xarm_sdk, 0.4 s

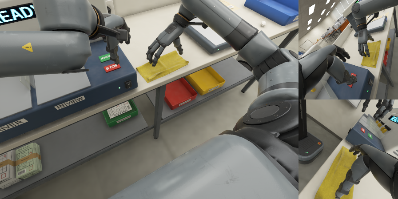R 524 -338 846, -6 2 -100, 1 100 2, 96, tips 17 -26 116, 30 118 117, 6 119 118, -19 119 114. L 485 -132 991, 13 -12 -98, -75 64 -17, 64, tips 17 -7 123, 27 -87 125, 6 -87 125, -13 -40 67. Head -28 56. Camera 113 -34 1274, 49 -26 -83, -47 -88 0
right.set_servo_cartesian([523.7, -338.1, 846.3, 178.9, -3.4, 179.7])
right.set_gripper_position(850)
right.move_thumb(16.6, -26.3, 115.7)
right.move_index(30.3, 117.5, 116.7)
right.move_middle(5.6, 118.6, 117.6)
right.move_ring(-19.2, 118.5, 114.4)
left.set_servo_cartesian([485.2, -132.2, 990.6, -170.0, -0.3, -130.5])
left.set_gripper_position(565)
left.move_thumb(17.2, -6.8, 123.4)
left.move_index(27.2, -87.0, 125.0)
left.move_middle(5.6, -87.0, 124.5)
left.move_ring(-13.1, -40.0, 66.7)
head.move(-28.0, 55.9)

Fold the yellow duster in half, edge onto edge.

right.set_servo_cartesian([528.4, -326.3, 841.7, 179.2, -4.1, 184.7])
right.move_thumb(16.8, -27.1, 114.8)
right.move_index(30.4, 119.0, 115.6)
right.move_middle(5.6, 120.1, 117.0)
right.move_ring(-19.3, 119.8, 113.6)
left.set_servo_cartesian([485.2, -132.0, 990.5, -170.0, -0.4, -130.5])
left.move_thumb(17.1, -6.2, 123.7)
left.move_index(27.7, -87.1, 125.0)
left.move_middle(5.6, -86.7, 124.5)
left.move_ring(-13.3, -40.9, 66.3)
head.move(-27.9, 55.9)
